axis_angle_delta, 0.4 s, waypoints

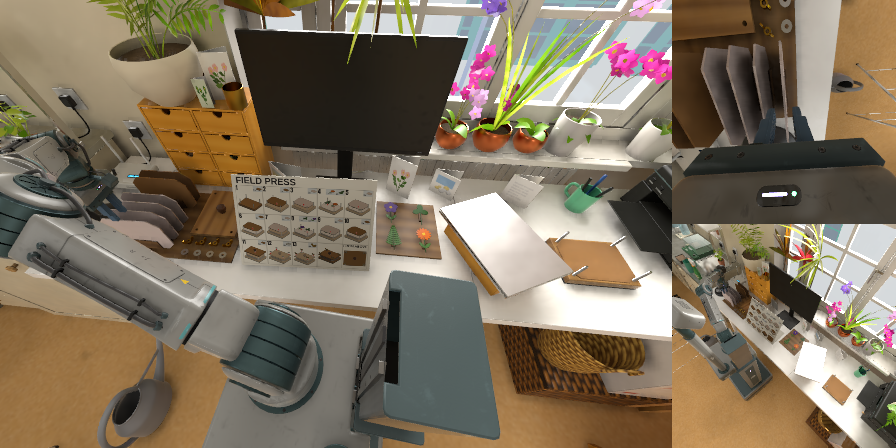R 648 -296 187, 0 0 -100, -8 100 0, 24. Base. Head -80 53. Camera -64 77 774, 10 -60 -80, -99 -17 0

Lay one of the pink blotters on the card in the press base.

position: 0.2 -0.2 -3.4; rotation: -0.53 -0.83 0.17 0.1
base: 0.0 0.0 -0.1
